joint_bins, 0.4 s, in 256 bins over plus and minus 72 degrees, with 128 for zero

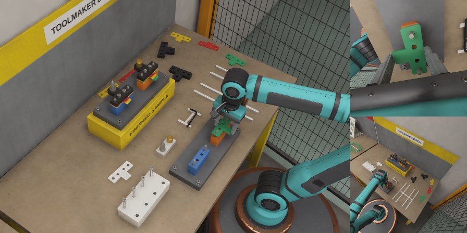R joints -5 -34 128 0 86 104, 315 24 92, 0 0 -100, 99 -16 0, 59. Camera 147 1043 1292, 22 -62 -76, -91 -41 7

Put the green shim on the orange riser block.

128 128 129 128 127 128 114
